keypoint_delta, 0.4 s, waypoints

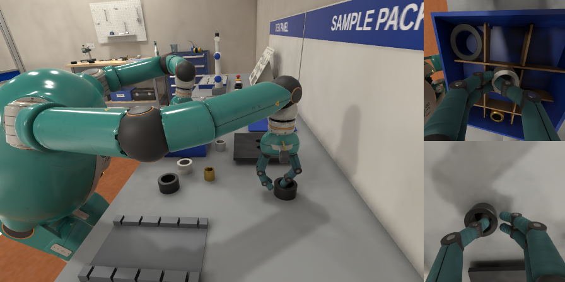R 149 360 483, 0 100 0, -100 0 10, 17, tips 0 -18 145, 12 17 147, -12 17 147. L -144 347 820, -20 98 2, 98 20 -8, 0, tips 0 8 144, 12 -8 146, -12 -8 146. Base. Camera 1247, -2 43 90, 100 5 0

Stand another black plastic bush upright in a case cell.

R500500500504500499495500501t500500500i500500501m500501499 L500502500500500500500500500t500477486i500520489m500519490 B500500500
